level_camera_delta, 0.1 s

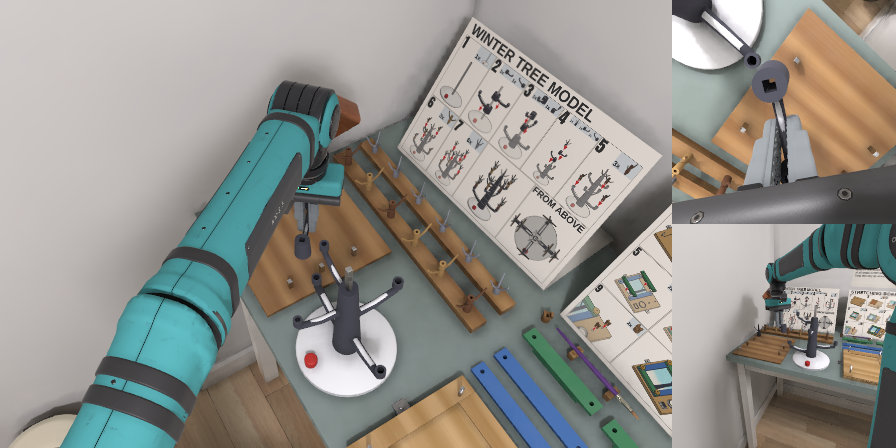R -47 788 566, -2 100 -8, -99 -1 13, 8. Base. Camera 925, 0 81 58, 100 0 0

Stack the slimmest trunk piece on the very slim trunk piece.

R500455476500552500492 B500500500
